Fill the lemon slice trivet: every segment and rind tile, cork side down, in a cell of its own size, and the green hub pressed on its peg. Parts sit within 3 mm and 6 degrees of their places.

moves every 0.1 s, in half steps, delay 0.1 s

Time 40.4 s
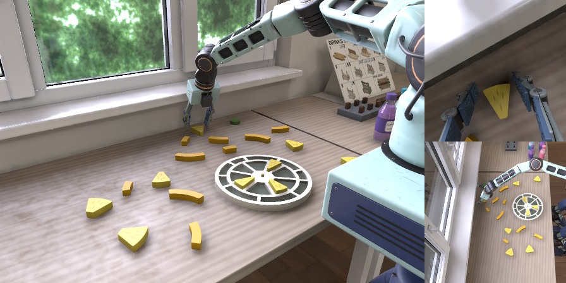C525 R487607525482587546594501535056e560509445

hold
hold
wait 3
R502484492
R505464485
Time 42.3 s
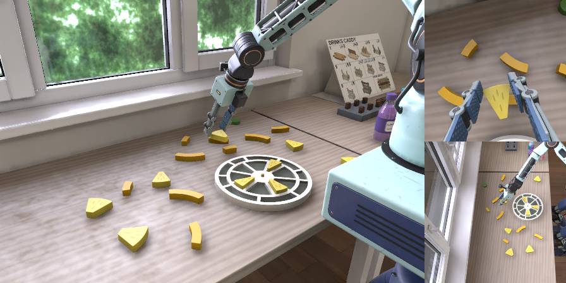C525 R505594481470587539580500561046e592479439

R535502415498480500500e537476479
R535502413498482500500
R532502419498486500500
R530506427498488500500e527494487
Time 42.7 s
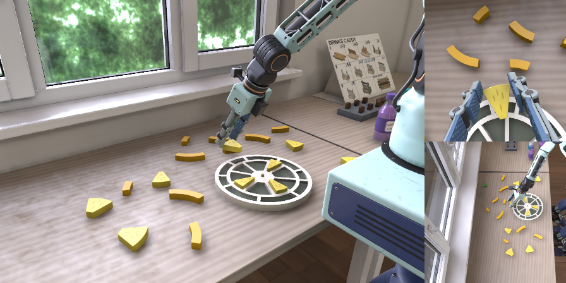C525 R513594462464587534570501572046e601475435

R520520443498492498500
R512532464498496498500
R504534482
R501526494
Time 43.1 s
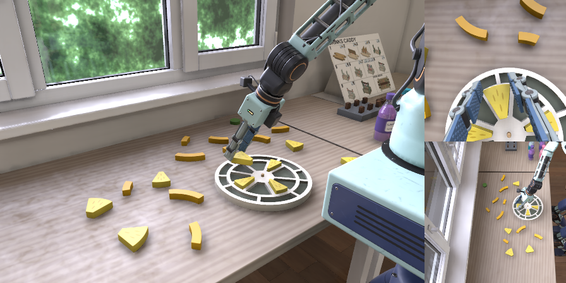C525 R518599449463588531565501576046e606479436

R500512500
hold
R502500500
hold
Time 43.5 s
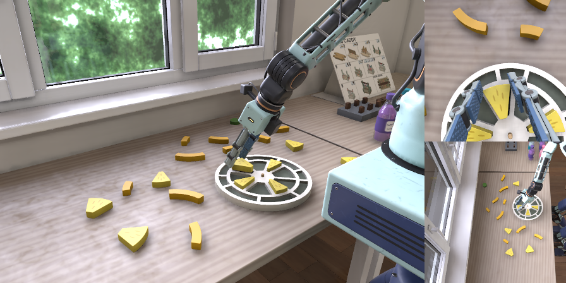C525 R518602449463588531565501576046e607481437

hold
R502502502
R502502502502498502500
R502502502
R502502500500500500500
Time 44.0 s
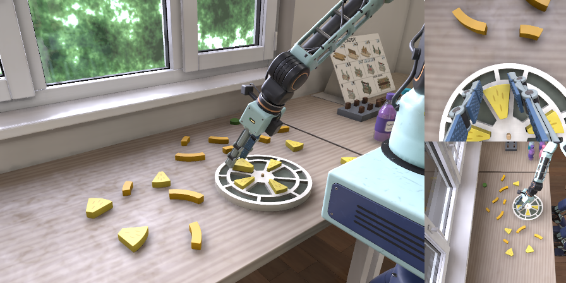C525 R518602449462587531565501576046e608482437

hold
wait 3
R498500498
R500502498
R500504498
